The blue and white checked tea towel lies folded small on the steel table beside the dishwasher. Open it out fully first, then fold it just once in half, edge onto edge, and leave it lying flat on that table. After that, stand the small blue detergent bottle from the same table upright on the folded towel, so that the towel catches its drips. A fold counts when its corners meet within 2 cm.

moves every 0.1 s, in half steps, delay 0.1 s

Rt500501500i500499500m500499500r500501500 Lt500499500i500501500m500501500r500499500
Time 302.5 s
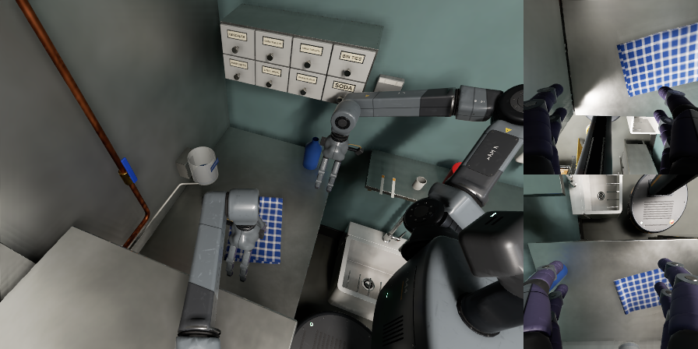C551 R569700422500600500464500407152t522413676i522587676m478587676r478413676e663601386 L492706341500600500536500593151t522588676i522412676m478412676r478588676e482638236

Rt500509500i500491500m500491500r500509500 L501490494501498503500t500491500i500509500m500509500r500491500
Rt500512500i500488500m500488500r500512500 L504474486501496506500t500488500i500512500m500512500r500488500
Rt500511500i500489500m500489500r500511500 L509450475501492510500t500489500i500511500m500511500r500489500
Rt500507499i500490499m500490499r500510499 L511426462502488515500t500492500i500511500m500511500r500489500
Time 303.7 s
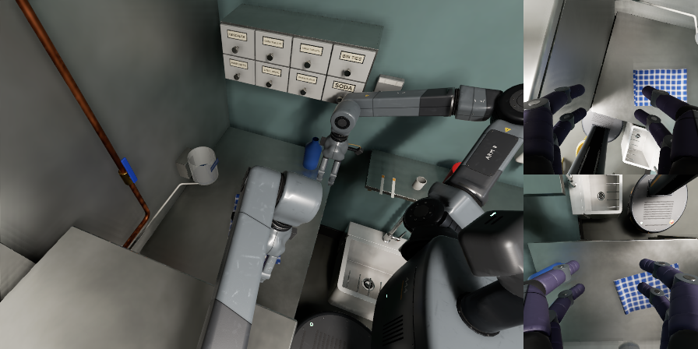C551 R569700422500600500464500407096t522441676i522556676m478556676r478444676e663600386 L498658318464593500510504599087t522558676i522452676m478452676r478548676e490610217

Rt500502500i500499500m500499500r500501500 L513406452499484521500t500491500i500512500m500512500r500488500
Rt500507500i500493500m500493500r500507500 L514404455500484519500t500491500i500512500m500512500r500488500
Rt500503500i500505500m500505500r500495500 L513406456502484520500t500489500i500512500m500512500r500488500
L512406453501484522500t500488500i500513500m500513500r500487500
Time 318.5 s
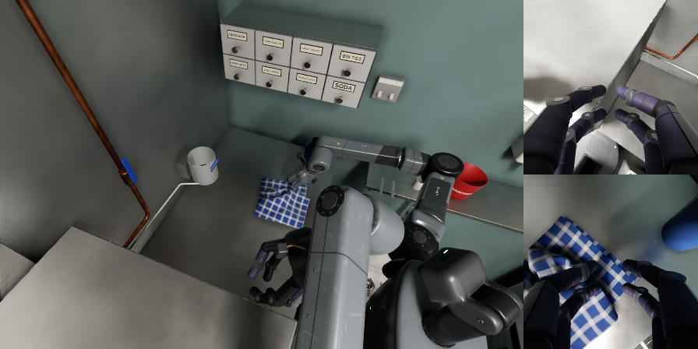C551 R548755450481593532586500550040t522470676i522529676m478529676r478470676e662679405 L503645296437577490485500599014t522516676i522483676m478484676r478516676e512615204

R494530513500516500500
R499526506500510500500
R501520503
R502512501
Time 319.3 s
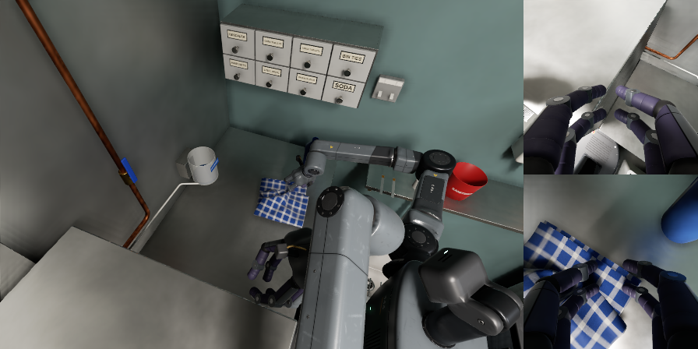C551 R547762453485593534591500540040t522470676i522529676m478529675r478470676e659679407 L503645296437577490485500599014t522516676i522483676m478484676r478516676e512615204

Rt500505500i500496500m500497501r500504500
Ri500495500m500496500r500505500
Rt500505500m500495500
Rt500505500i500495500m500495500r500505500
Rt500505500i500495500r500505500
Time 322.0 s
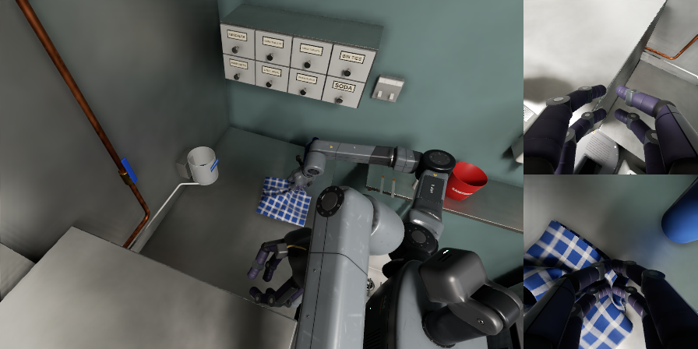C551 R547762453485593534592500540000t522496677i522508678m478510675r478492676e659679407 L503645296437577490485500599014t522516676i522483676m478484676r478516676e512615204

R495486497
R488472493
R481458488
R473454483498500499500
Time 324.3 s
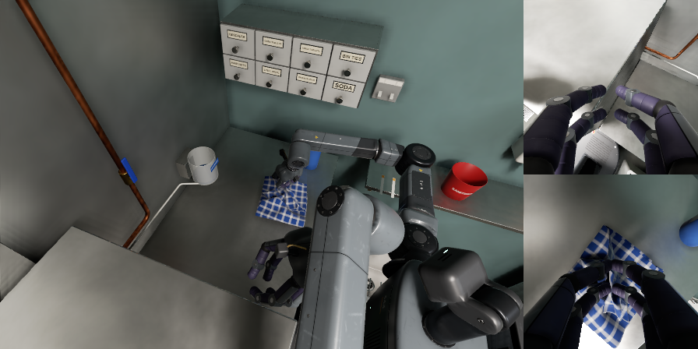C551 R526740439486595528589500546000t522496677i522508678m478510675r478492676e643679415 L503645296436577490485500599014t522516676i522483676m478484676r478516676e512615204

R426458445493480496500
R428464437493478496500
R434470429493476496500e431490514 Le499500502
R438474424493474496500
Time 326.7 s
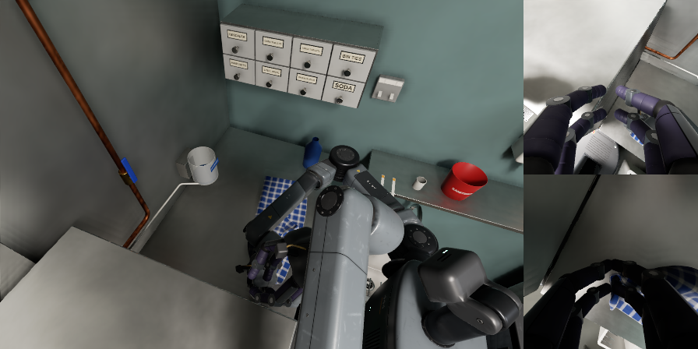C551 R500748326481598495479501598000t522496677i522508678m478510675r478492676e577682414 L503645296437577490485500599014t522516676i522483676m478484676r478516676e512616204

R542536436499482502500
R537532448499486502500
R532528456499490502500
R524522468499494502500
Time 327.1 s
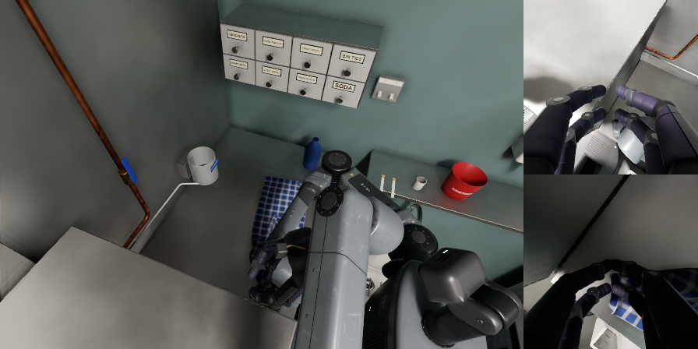C551 R510756311479598493467500594000t522496677i522508678m478510675r478492676e570686411 L503645296437577490485500599014t522516676i522483676m478484676r478516676e512616204

R518514478499496502500
R508506491
hold
R500500500
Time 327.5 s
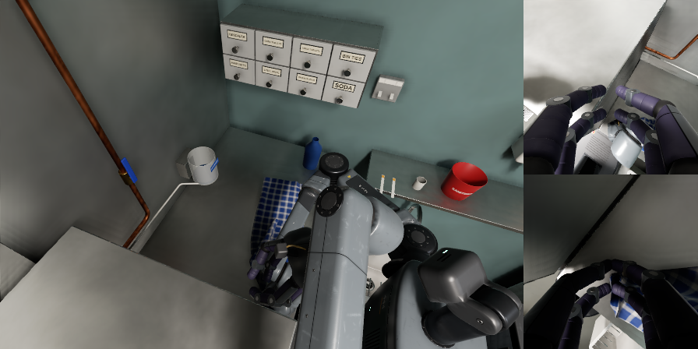C551 R512758308479597492465500594000t522496677i522508678m478510675r478492676e569687410 L503645296437577490485500599014t522516676i522483676m478484676r478516676e512616204

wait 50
Rt500519488i500469481m500475486r500526484
Rt500498496i500492493m500495496r500505495
Rt500485499i500516498m500514501r500484500
Rt500480500i500523500m500520502r500479501
Rt500480501m500521502r500478501
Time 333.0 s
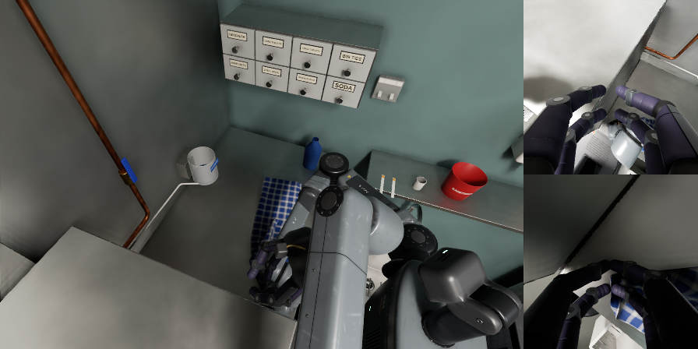C551 R512758308479597492465500594008t522486675i522513675m478515674r478486675e569687410 L503645296437577490485500599014t522516676i522483676m478484676r478516676e512616204

Rm500511501r500489501
Ri500504500m500503500
Rt500499500
R500498500r500501500
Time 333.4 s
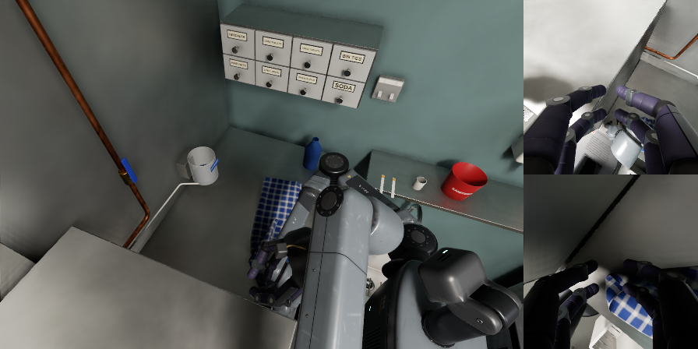C551 R512758308479597492465500594040t522470676i522530676m478530676r478470676e569687410 L503645296437577490485500599014t522516676i522483676m478484676r478516676e512616204

hold
hold
R500498500
hold
R500498500
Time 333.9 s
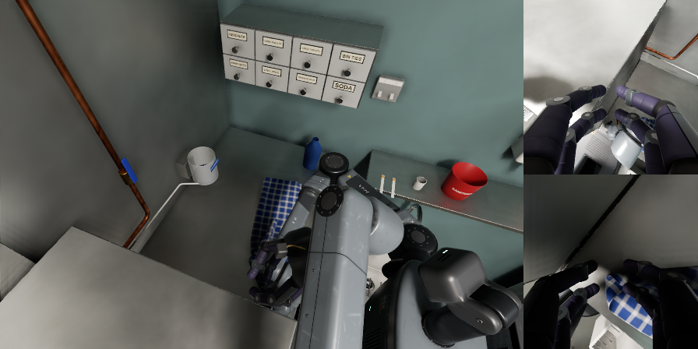C551 R512758308479597492465500594041t522470676i522530676m478530676r478470676e569687410 L503645296437577490485500599014t522516676i522483676m478484676r478516676e512616204

R500496500
R500494500
R501482503
R500466507
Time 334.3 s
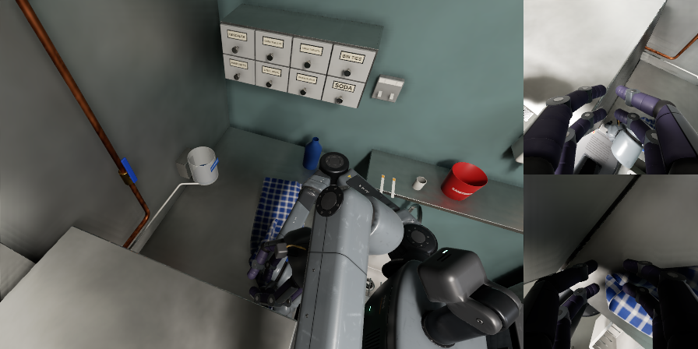C551 R512757308479597492465500594041t522470676i522530676m478530676r478470676e569686410 L503645296437577490485500599014t522516676i522483676m478484676r478516676e512616204

R501458522500504500500
R501456536501512498500
R502464558499524497500
R505476576499536497500e562484524
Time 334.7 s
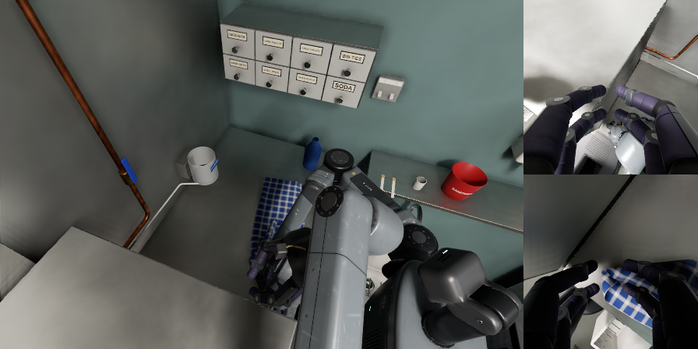C551 R512748314479598493471500596041t522470676i522530676m478530676r478470676e577683414 L503645296437577490485500599014t522516676i522483676m478484676r478516676e512616204

R505482588499542497500e571482525
R504484589499544497500
R504484589499544497500
R504484589500544496500
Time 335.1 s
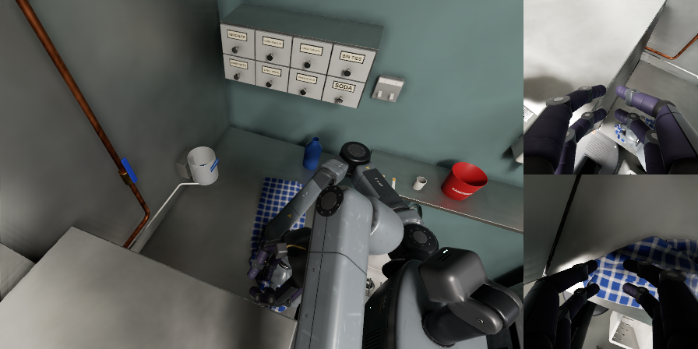C551 R513744332479598498499502600041t522470676i522530676m478530676r478470676e589681418 L503645296437577490485500599014t522516676i522483676m478484676r478516676e512616204

R504486589500544496500
R504486589499544497500
R506490589503542499500
R509500588504542500500
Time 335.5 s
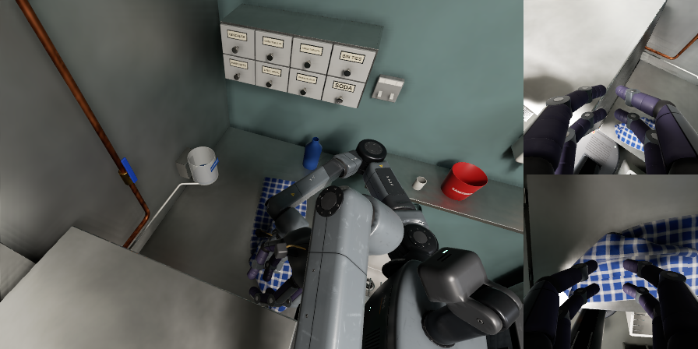C551 R513741352482598504533503594041t522470676i522530676m478530676r478470676e604680421 L503645296437577490485500599014t522516676i522483676m478484676r478516676e512616204

R512512587507542504500
R515520587509542505500
R516522585510542506500
R515524587512542507500
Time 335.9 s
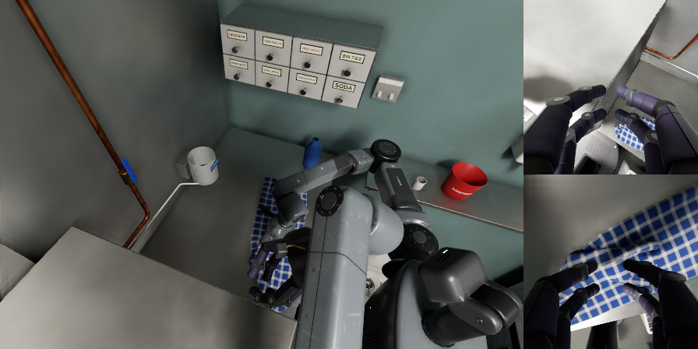C551 R516743372482598513561500579041t522470676i522530676m478530676r478470676e617680421 L503645296437577490485500599014t522516676i522483676m478484676r478516676e512616204

R515524587510542506500
R515522582510542506500
R511518566509534505500
R507512546507522504500
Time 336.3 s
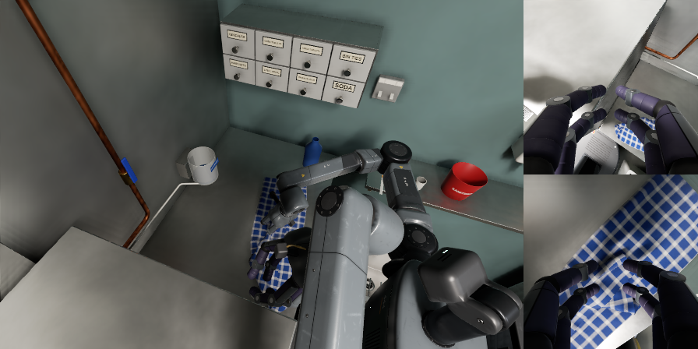C551 R519748394484595527585499552041t522470676i522530676m478530676r478470676e627681420 L503645296437577490485500599014t522516676i522483676m478484676r478516676e512616204

R505506526505512503500
R502502508502504501500
hold
hold
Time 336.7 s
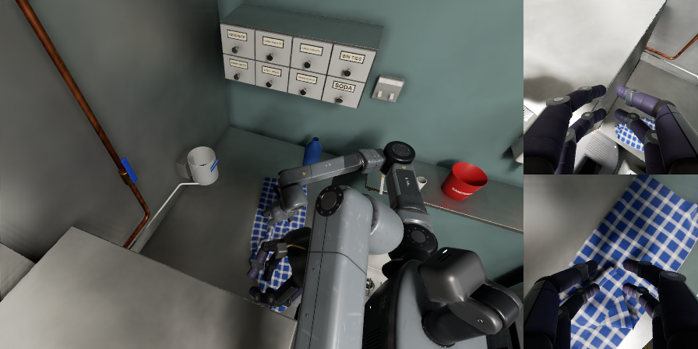C551 R520750399485594530589500545041t522470676i522530676m478530676r478470676e628681419 L503645296437577490485500599014t522516676i522483676m478484676r478516676e512616204

R500504496500494500500
R500512493500484500500
R500520493500474500500
R499526490500468500500
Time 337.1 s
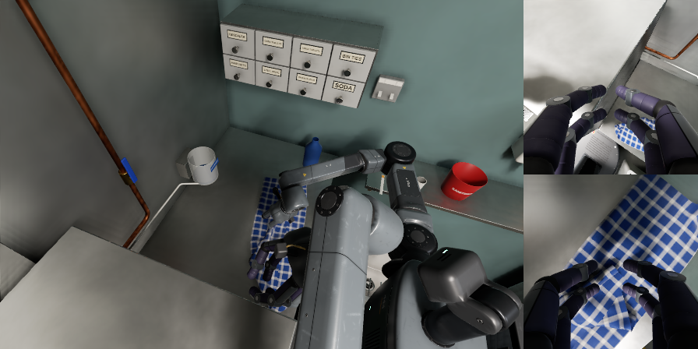C551 R520752398481594529584500555041t522470676i522530676m478530676r478470676e630681419 L503645296437577490485500599014t522516676i522483676m478484676r478516676e512616204

R498528487500466500500
R499530490500466500500
R500530493499474502500
R499528494499484502500
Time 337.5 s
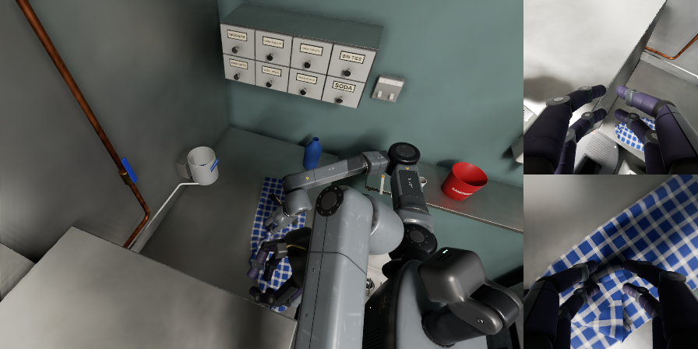C551 R520759395475594523568500573041t522470676i522530676m478530676r478470676e634681418 L503645296437577490485500599014t522516676i522483676m478484676r478516676e512616204

R499522497
R500516500
hold
hold
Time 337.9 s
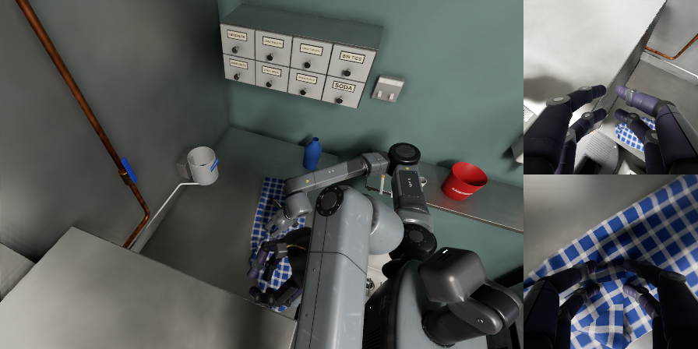C551 R519762395474594523566500575041t522470676i522530676m478530676r478471676e634682418 L503645296437577490485500599014t522516676i522483676m478484676r478516676e512616204

R500502500
hold
Rt500504500i500495500m500496500r500504500
Rt500505500i500494500m500495500r500505500
Rt500505500m500495500
Rt500505500i500494500m500495500r500505500
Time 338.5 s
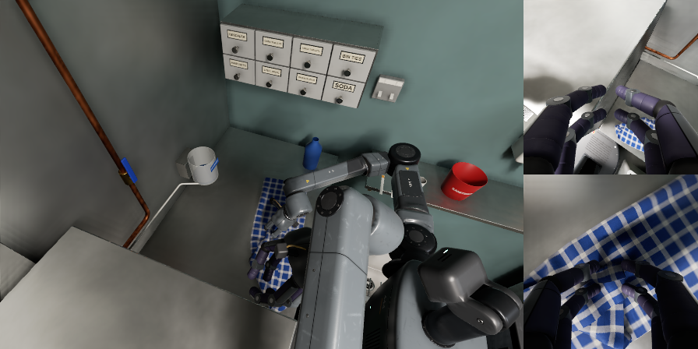C551 R519762395474594522566500575032t522474676i522525676m478527676r478474676e634682418 L503645296437577490485500599014t522516676i522483676m478484676r478516676e512616204

Rt500505500i500494500m500495500r500505500
Rt500505500i500494500m500495500r500505500
Rt500505500i500494500m500495500r500505500
Rt500505500i500494500m500494500r500505500
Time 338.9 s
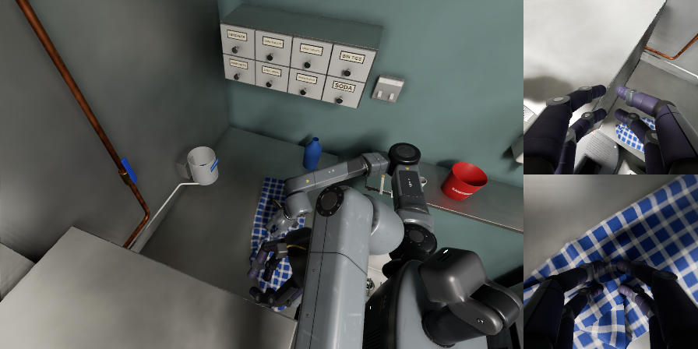C551 R519762395474594522566500575019t522481676i522519676m478523676r478478676e634682418 L503645296437577490485500599014t522516676i522483676m478484676r478516676e512616204

Rt500505500i500494500m500494500r500505500
Rt500505500i500494500m500494500r500505500
Rt500505500i500494500m500494500r500505500
Rt500505500i500494500m500493500r500505500
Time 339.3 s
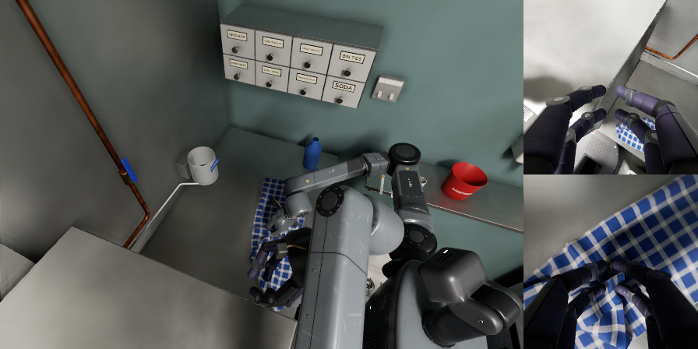C551 R519762395474594522566500575006t522487676i522512676m478518677r478482676e634682418 L503645296437577490485500599014t522516676i522483676m478484676r478516676e512616204

Rt500505500i500494499m500493499r500506499
Rt500505500i500494499m500493499r500506499
Rt500505500i500494500m500493499r500506500
Rt500506499i500494499m500493499r500505500
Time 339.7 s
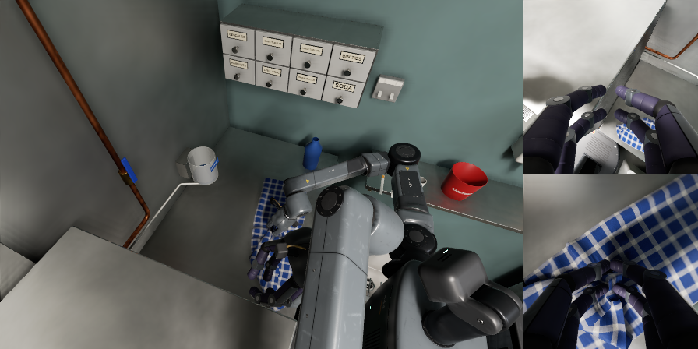C551 R519762395474594522566500575000t522492677i522508677m478512677r478487676e634682418 L503645296437577490485500599014t522516676i522483676m478484676r478516676e512616204

Rt500507499m500496499r500506500
Rt500507497i500489495m500491496r500508497
Rt500516492i500476488m500478490r500521490
Rt500524486i500464478m500467481r500532482
Rt500526485i500460476m500464479r500534480
R500496500i500461476r500534480
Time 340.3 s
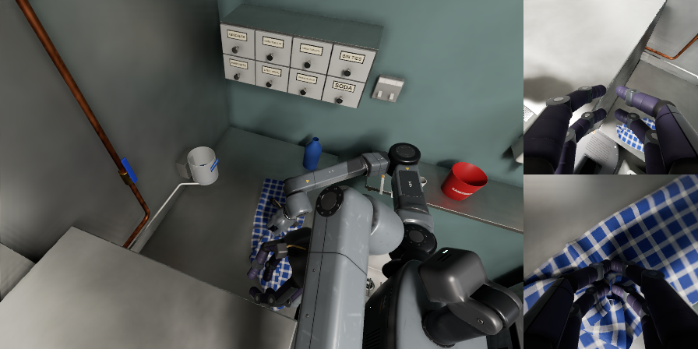C551 R519762395474594522566500575000t522494676i522507677m478509676r478490676e634682418 L503645296437577490485500599014t522516676i522483676m478484676r478516676e512616204

R497486498
R491470495
R488458493
R479452489497500498500
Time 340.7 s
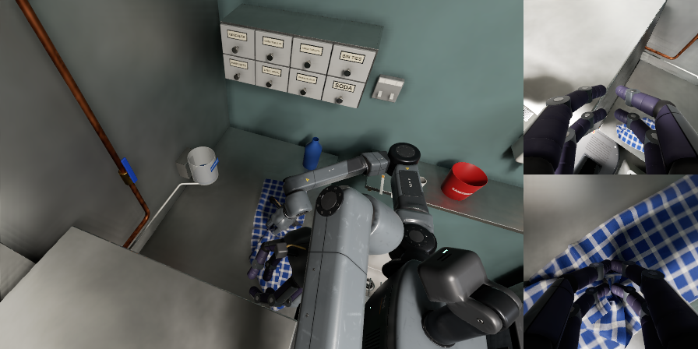C551 R518759394474594523566500575000t522495676i522507677m478509676r478490676e633682418 L503645296437577490485500599014t522516676i522483676m478484676r478516676e512616204

R470448488494502499500
R463450487494504499500e457492509
R461454488494504499500e454490509 Le498496499
R470466488
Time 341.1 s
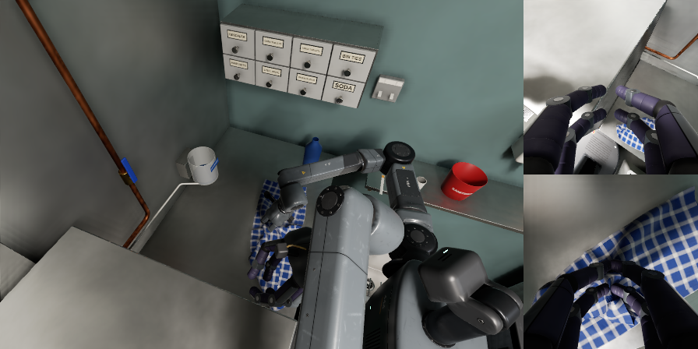C551 R511746391475595519567503574000t522495676i522507677m478509676r478490676e624680420 L503645296436577490485500599014t522516676i522483676m478484676r478516676e512615204

R481478493497500498500
R492488498
hold
hold
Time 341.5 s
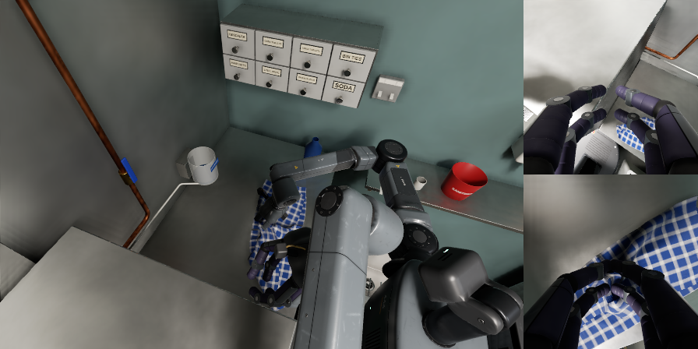C551 R508742390477596517568503573000t522495676i522507677m478509676r478490676e621680421 L503645296437577490485500599014t522516676i522483676m478484676r478516676e512615204

hold
R485496502500502500500
R466490510498502499500
R443486516496502500500
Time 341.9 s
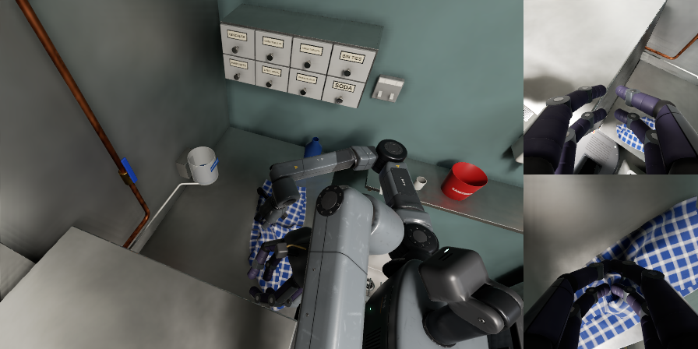C551 R506742391477596517568503573000t522495676i522507677m478509676r478490676e617680421 L503645296436577490485500599014t522516676i522483676m478484676r478516676e512615204

R424486521494502499500e430496504
R413496524495504497500e419496502
R410504524496504500500e419500497
R418520522497504501500e429504494
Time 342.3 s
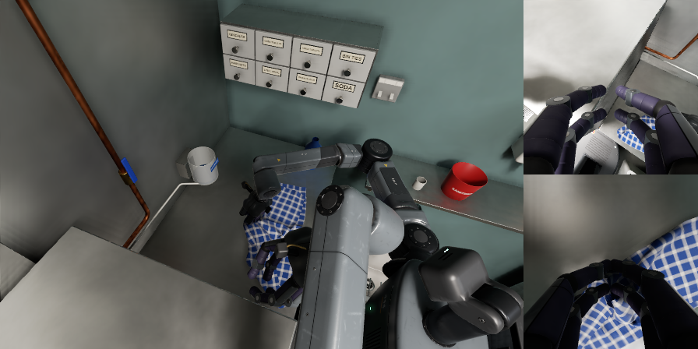C551 R491740394479597514570505571000t522495676i522507677m478509676r478490676e605679421 L503645296436577490485500599014t522516676i522483676m478484676r478516676e512615204

R428528521499504502500
R440538517
R449546513
R455548512
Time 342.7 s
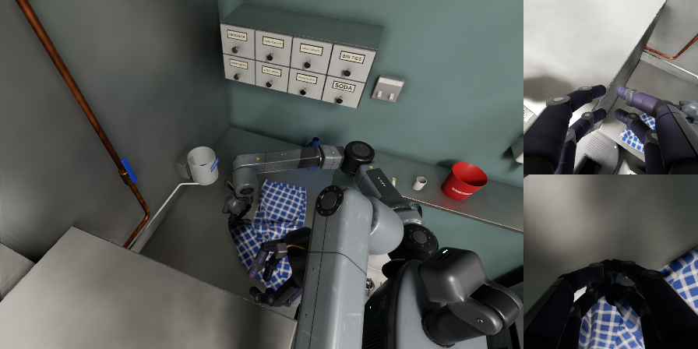C551 R473747399480597512572506570000t522495676i522507677m478509676r478490676e587682418 L503645296436577490485500599014t522516676i522483676m478484676r478516676e512615204

R458544511
R469534509
R480522506
R491510504
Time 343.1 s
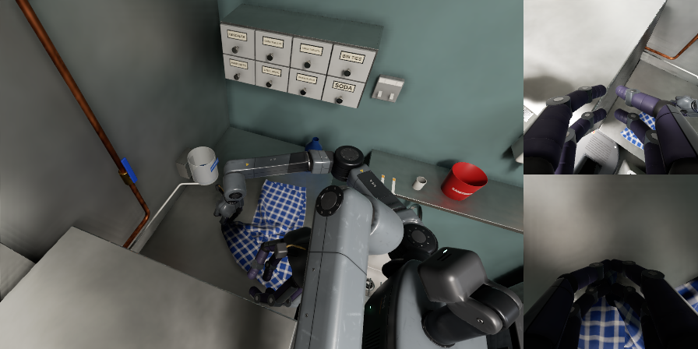C551 R465755401480597512572506570000t522495676i522507677m478509676r478490676e582684416 L503645296437577490485500599014t522516676i522483676m478484676r478516676e512615204

hold
hold
hold
hold
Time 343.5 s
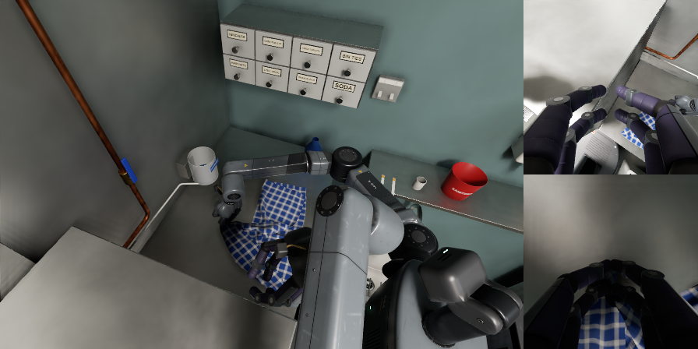C551 R464756402479597513571506570000t522495676i522507677m478509676r478490676e581685416 L503645296437577490485500599014t522516676i522483676m478484676r478516676e512615204

hold
hold
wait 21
R494484491497502501500
R485464479
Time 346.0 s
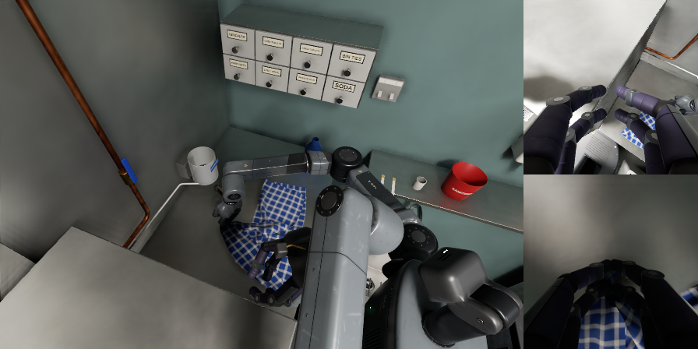C551 R464756401479597512572506569000t522495676i522507677m478509676r478490676e581685416 L503645296437577490485500599014t522516676i522483676m478484676r478516676e512615204

R474440465493504503500
R465426455491506504500
R457434443491506504500
R452452433491506504500
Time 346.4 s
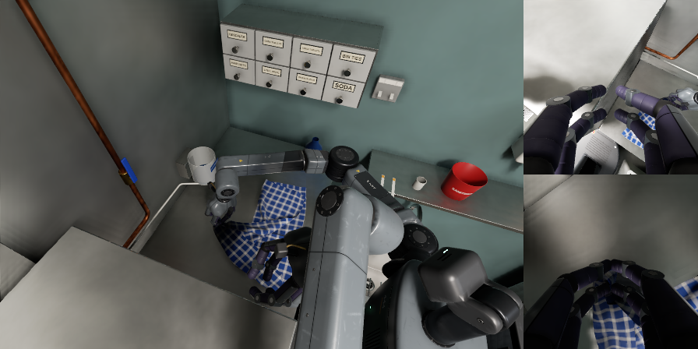C551 R457743393477597508574512566000t522495676i522507677m478509676r478490676e576682414 L503645296437577490485500599014t522516676i522483676m478484676r478516676e512615204

R446474424489508503500e442490472
R441492417486510503500
R440502414486510503500
R442508415489510503500
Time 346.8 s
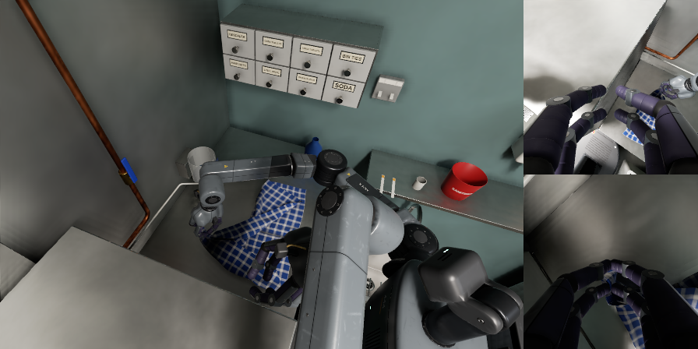C551 R445738375476597500578519560000t522495676i522507677m478509676r478490676e564681407 L503645296436577490485500599014t522516676i522483676m478484676r478516676e512615204

R449518419489508503500
R458530427489508503500
R465540434492508502500
R470548439493506500500
